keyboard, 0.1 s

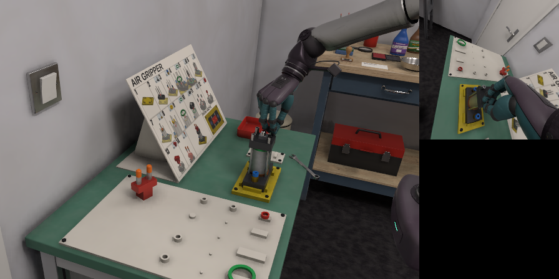R 194 435 933, 0 100 1, -79 1 -61, 0, tips 14 39 124, 24 54 125, 7 55 125, -10 43 56, -22 42 51. Base. Camera 588, 3 46 89, 100 -6 0

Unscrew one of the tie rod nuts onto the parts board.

> q12 x1
